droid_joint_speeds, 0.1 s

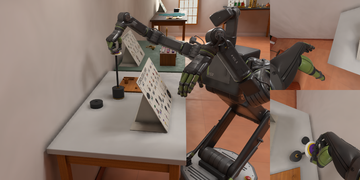R joints 124 69 -91 75 98 -86 -5, 496 -460 299, 0 0 -100, 97 22 0, 8, tips 17 30 106, 19 62 108, 7 44 66, -10 40 59, -21 40 54. L joints 87 30 -36 89 51 -115 33, 548 215 297, 0 0 -100, -100 0 0, 96, tips 15 12 123, 21 -106 124, 4 -106 125, -13 -107 122, -28 -104 102. Torso joints 283. Base. Camera 1267 873 708, -52 -76 -40, -82 57 -3

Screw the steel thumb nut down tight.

[0.53, -0.11, -0.64, 0.51, -0.84, -0.25, 2.11, 1.00, 0.001, -0.018, 0.010, -0.004, 0.021, 0.010, 0.000, 0.000, -0.019, 0.000, 0.000, 0.000, 0.000, 0.000, 0.000, 0.02, -0.01, 0.00, -0.02, 0.00, -0.01, -0.01, 0.00, 0.000, 0.000, 0.000, 0.000, 0.000, 0.000, 0.000, 0.000, 0.000, 0.000, 0.000, 0.000, 0.000, 0.000, 0.000, -0.009, 0.000, 0.000, 0.00]
